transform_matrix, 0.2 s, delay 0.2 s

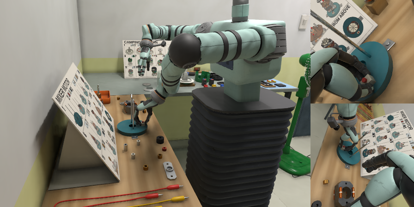R 401 -185 195, 0 0 -100, 47 88 0, 81, tips 13 -10 103, 18 89 104, 3 90 105. L 443 37 28, 2 -2 -100, -100 5 -2, 10, tips 13 -30 103, 20 -53 105, 5 -52 105. Base. Camera 587 891 452, -21 -91 -36, -98 21 4
right matrix: -0.882 0.472 -0.004 0.401 0.472 0.882 -0.002 -0.185 0.002 -0.004 -1.000 0.195; gripper: 0.081; thumb: 0.013 -0.010 0.103; index: 0.018 0.089 0.104; middle: 0.003 0.090 0.105
left matrix: -0.047 -0.999 0.016 0.443 -0.999 0.047 -0.019 0.037 0.018 -0.017 -1.000 0.028; gripper: 0.010; thumb: 0.013 -0.030 0.103; index: 0.020 -0.053 0.105; middle: 0.005 -0.052 0.105
base: 0.000 0.000 0.000

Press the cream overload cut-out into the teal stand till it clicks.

right middle: 0.003 0.089 0.105
left matrix: -0.048 -0.999 0.015 0.443 -0.999 0.047 -0.018 0.037 0.017 -0.016 -1.000 0.030; gripper: 0.011; thumb: 0.012 -0.027 0.104; index: 0.020 -0.052 0.105
